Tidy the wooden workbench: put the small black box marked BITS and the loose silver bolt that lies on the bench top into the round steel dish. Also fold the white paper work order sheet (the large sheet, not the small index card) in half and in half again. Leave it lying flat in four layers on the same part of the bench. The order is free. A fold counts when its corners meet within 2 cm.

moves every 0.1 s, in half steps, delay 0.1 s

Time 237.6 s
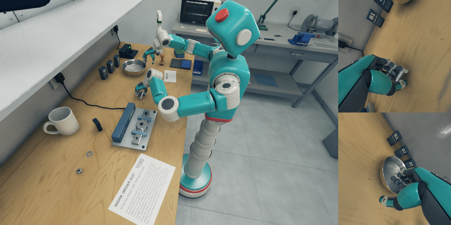C547 R478617458500600500401500517034t510509582i514553583m503553583r492554580l482555572e542600478 L472640413500600500594500467028t510489582i514450583m502452582r492452580l481453573e509609356

Lr500495500l501492499
hold
L502494498
L502472498e493480503
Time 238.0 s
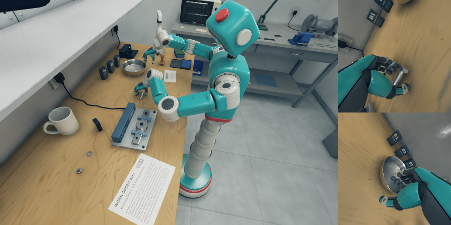C547 R478617458500600500401500517034t510509582i514553583m503553583r492554580l482555572e542600478 L472640413500600500594500467035t510492582i514447583m503447582r492447580l482445572e509609357

L501448494
L492434482504494501500
L481434467508486502500i499499500m500499500r500499500
L471438448512476503500
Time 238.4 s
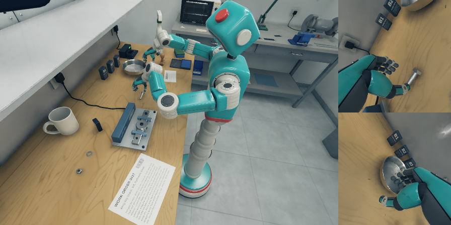C547 R478617458500600500401500517034t510509582i514553583m503553583r492554580l482555572e542600478 L469628410500600503596501471035t510492582i514447583m503447582r492447580l482445572e507603354

L461446436516468504500t500501500i500499500m500498500l500499500
L458460431516466504500i500499500r500499500
R502500492 L458474431516466502500t500502500r500499500
R497504458500494500500 L458484431516468504500t500501500i500499500l500499500
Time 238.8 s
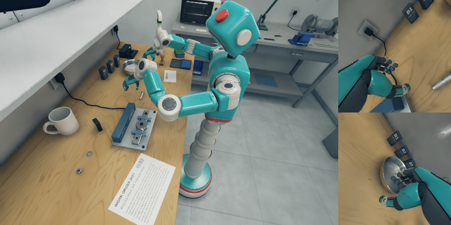C547 R478617458500600500401500517034t510509582i514553583m503553583r492554580l482555572e541601477 L460619397496599513600505495037t510492582i514446583m503445582r492445580l482444572e508600347

R491508422500490500500 L458490431518466504500t500501500i500499500m500499500r500499500l500499500
R487510405500488500500 L458494431518466504500i500499500
R488512401500488500500 L458494431516466504500t500501500i500499500m500499500r500499500l500499500
R490512401500488500500e458502451 L460494433516466504500i500499500r500499500
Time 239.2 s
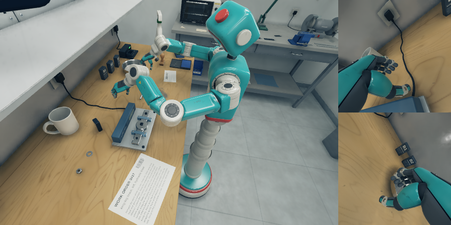C547 R475620440500600500400500509034t510509582i514553583m503553583r492554580l482555572e533602470 L451617383489597523598507520039t510493582i514445583m503445582r492445580l482443572e510601342

R489514403500488502500 L462494434516468504500t500502500i500498500m500499500r500498500
R490520411500490502500 L462498434516468504500i500499500e501492494
R492528418498494500500 L460504433516466504500i500499500m500498500e498492502
R492534426498496500500 L459510435516466504500e496494507
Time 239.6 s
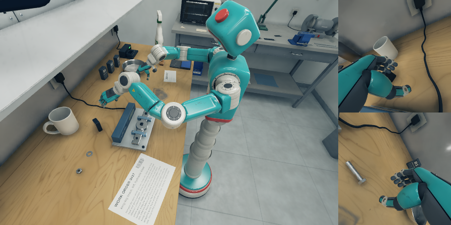C547 R473624421500600500400500502034t510509582i514553583m503553583r492554580l482555572e526604459 L441617369480593531590505543042t510495582i514443583m503444582r492443580l482442572e511600339

R494536437 L461512438516466504500t500501500i500499500r500499500l500499500
R498524463 L461514438516466504500
L464514442516468504500i500499500l500499500
R504500501 L481508465510480502500
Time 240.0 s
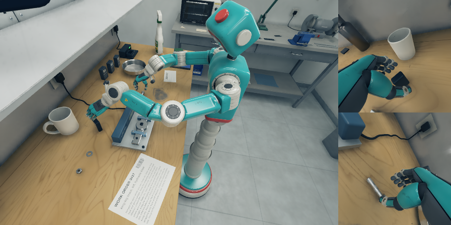C547 R471629412500600500400500501034t510509582i514553583m503553583r492554580l482555572e524606452 L432620355470589536577500564043t510496582i514443583m503442582r492442580l482441572e509599342

R503498503 L498502489l500499500
hold
hold
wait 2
L508498502
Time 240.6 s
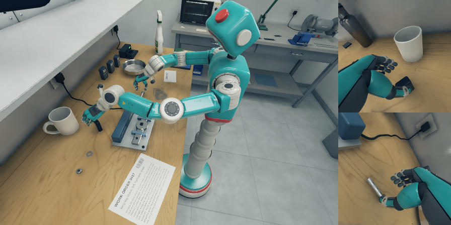C547 R471629412500600499400500501034t510509582i514553583m503553583r492554580l482555572e524606452 L431621354469588536575499566044t510496582i514442583m503442582r492442580l482440572e509598343

R505498505 L510498502
R507498504
hold
hold
R503498503
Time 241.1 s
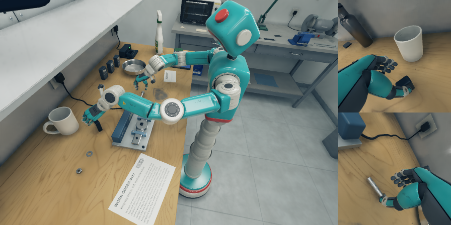C547 R472629412500600499400500501034t510509582i514553583m503553583r492554580l482555572e524606453 L431621354469588536575499566044t510496582i514442583m503442582r492442580l482440572e509598343

hold
R503506503502508500500 L508510502500500502500
R502520500502520500500 L508536502500498502500
R502530498500524500500 L508550502
R504538499500518500500 L506544501
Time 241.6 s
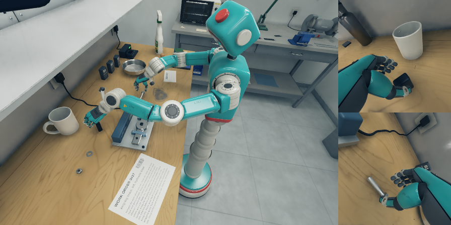C547 R471632412500600500401500510034t510509582i514553583m503553583r492554580l482555572e524607451 L431626354468588535574500567044t510496582i514442583m503442582r492442580l482440572e509600342

R503538503 L506528501
R503532503500502500500 L508512502
R504520501
R504510501 L508498502
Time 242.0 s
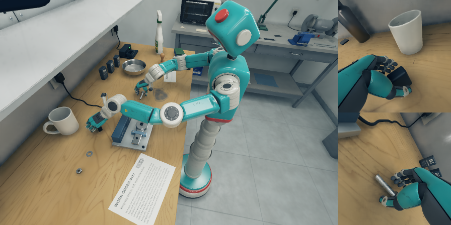C547 R471640412500600500401500516034t510509582i514553583m503553583r492554580l482555572e525611450 L431631354468588535574500567044t510496582i514442583m503442582r492442580l482440572e510603343

hold
hold
Rt500505500i500495500m500495500r500495500l500496500 Lt500495500i500505500m500505500r500505500l500505500
hold
Rr500495500l500496500 Lt500495500i500505500m500505500r500505500l500505500
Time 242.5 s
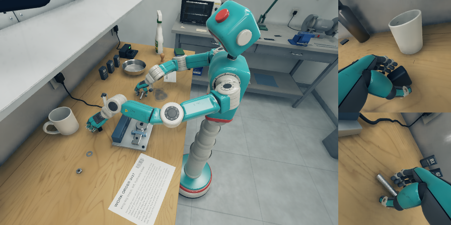C547 R471640412500600500401500516032t510509582i514552583m503551583r492551580l482553572e525611450 L431631354468588535574500567040t510494582i514444583m503445582r492444580l482443572e510603343

Rt500505500i500494500m500495500r500495500l500496500 Lt500495500i500505500m500505500r500505500l500505500
Rt500505500m500495500r500495500l500496500 Lt500496500i500505500m500505500r500505500l500506500
Rt500505500i500494500r500495500l500496500 Lt500496500i500505500m500505500r500505500
Rt500506499i500493499m500495500r500495500l500495500 Lt500496500i500505500m500504500r500505500l500505500
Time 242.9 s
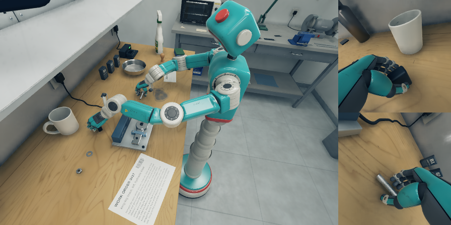C547 R471640412500600500401500516024t510513583i514550583m503545583r492545580l482548572e525611450 L431631354468588535574500567028t510488582i514451583m503451582r492450580l482450572e510603343

Rt500506499i500493499m500495500r500495500l500495500 Lt500496500i500505500m500504500r500505500l500505500
Rt500506499i500493499m500495500r500495500l500495500 Lt500496500i500505500m500504500r500505500l500505500
Rt500504500m500495500r500495500l500495500 Lt500496500i500505500m500504500r500506500l500505500
R506500501t500503500i500495500m500495500r500494500l500495500 Lt500495500i500505500m500504500r500506500l500505500
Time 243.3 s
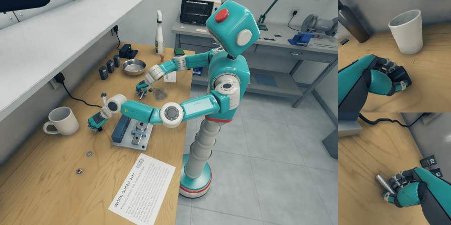C547 R471640412500600500401500516013t510519582i514545583m503539583r492540581l482542572e525611450 L431631354468588535574500567019t510484582i514456583m503456582r492456581l481456572e510603343

Rt500503500i500495500m500495500r500494500l500495500 Lt500497500i500505500m500504500r500506500l500505500
Rt500504500i500495500m500495500r500495500l500495500 Lt499500500i500500499m500504500r500502500l500505500
Rt500499500i500495500m500500499l500495500 Li500499499m500505500r500500499l500505500
Ri500495500m500501500 Lm500505500l501505500
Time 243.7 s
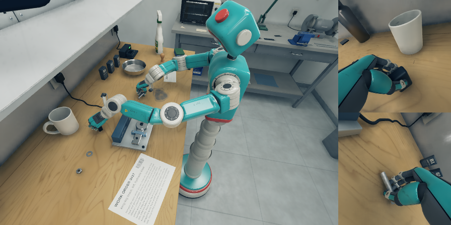C547 R471640412500600500401500516008t510520582i514541583m503535583r492534581l482537572e525611450 L431631354468588535574500567016t510485583i514459583m503459583r492461581l481461572e510603343

Rt500508498i500496499m500498499r500498499l500497500 Lt500490497i500505499m500501499r500502499l501502500
Rt501516494i500494497m500495498 Lt501482495i500509498m500501498r500501500
Rt502521492i499491496m500494498 Lt502477492i499511497m500503497r500502500l500499500
R504498501t501518493i499490496r501497499 L508494502t501480494m500505498r500502499
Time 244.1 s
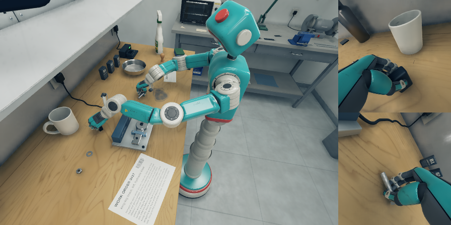C547 R471640412500600500401500516005t511522582i514540583m502535583r491533581l482533572e525611450 L431631354468588535574500567014t511483582i514459583m503459583r492460580l482465572e510603343

R504490501t501516494i499490496m501494497r501496498 L508486502m500506498r500503499
R503478503t500515494 L505476503i500512496r501504499
R505470503i500490496 L505468503r501503499
R505458503t500508496i500495498m500498499r500500499 L508458502
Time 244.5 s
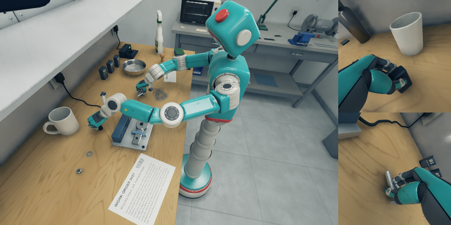C547 R471638412500600500401500516000t511529580i513535581m503532581r492530579l482533572e524610450 L431629353468588535574500567013t511482582i513458583m502460583r492461580l482464572e510603343

R504444501t500505498i500496499m500499500r500501500l500499500 L510444502
R504438501 L508434502
R504440501t499500500i500498499m500500501r500502501 L508434502
R504456501t500501500i500497499 L508450502
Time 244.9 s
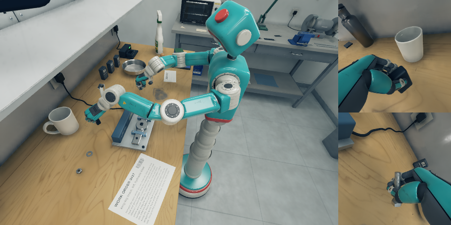C547 R471626412500600500401500516000t511530580i513536582m503531581r492531579l481532572e522604450 L431617354468588535574500567013t511482582i514459583m502460583r492461580l482464572e509596343

R503478503 L508474502
Rl500502500
hold
Rt500505498i500496499m500499499 Lt499481493r500502499
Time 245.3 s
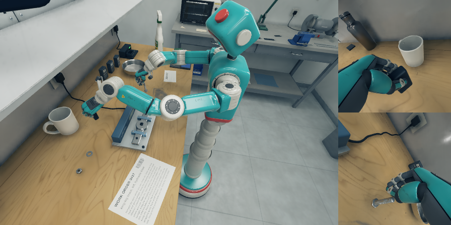C547 R471622412500600500401500516000t511529580i513536582m503531582r492533580l482532572e522603449 L431612354468588535574500567013t511482582i514459583m502460583r492461580l482464572e509595343

Rt500506497i500495498m500498499
Rt500507497r500499500
Rt500508496i500494497m500498499
Rt500506498i500497499
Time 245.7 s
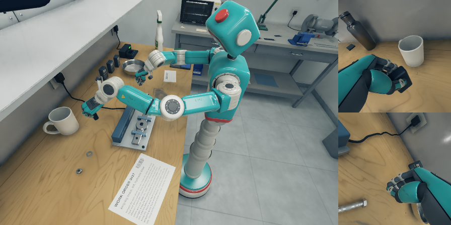C547 R471622412500600500401500516000t511530580i514535582m503530582r492532580l481534572e522603449 L431612354468588535574500567013t510482582i514459583m502460583r492461580l482464572e509595343

Rt500496502i500507502m500506502r500497497l501499499
Rt499482504i501520503m499519504r502491487l505494494
Rt499469503i501526502m499532503r502491473l507489482
Rt499466500i502527499m502533500r501498469l504492472
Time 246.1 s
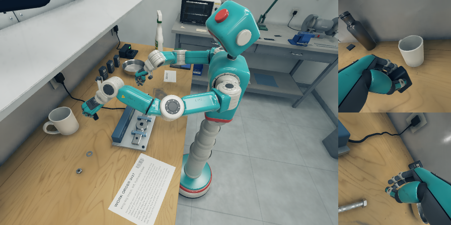C547 R471622412500600500401500516023t510517583i515552585m502546585r494523567l486527566e522603449 L431612353468588535574500567013t510482582i514459583m502460583r492461580l482464572e509595343

Rt500476498i501517497m502522498r500503479l501498475
Rm502512497r499503491
Rl499502495
Rt501500500i500502499m500501499r500501498l499501497
